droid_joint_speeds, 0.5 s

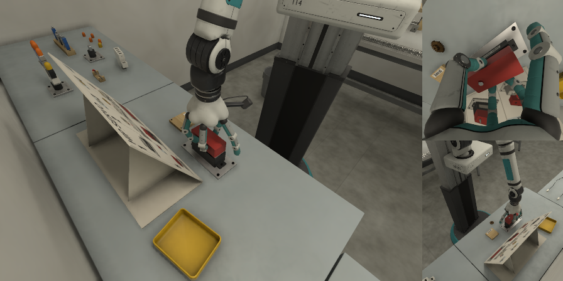R joints 11 50 109 -4 21 4, 521 -92 897, -2 -2 -100, 98 -19 -2, 43, tips 0 -30 147, 89 -29 145, 18 24 145, -18 23 145, -90 -29 145. Torso joints 853. Base. Camera 862 157 1334, -57 -39 -73, -59 81 3

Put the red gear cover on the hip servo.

[0.00, 0.01, 0.00, 0.00, 0.00, 0.00, 0.82, 0.000, 0.000, 0.000, 0.000, 0.000, 0.000, 0.000, 0.000, 0.000, 0.000, 0.000, 0.000, 0.000, 0.000, 0.000, 0.000, 0.000, 0.000, 0.000]
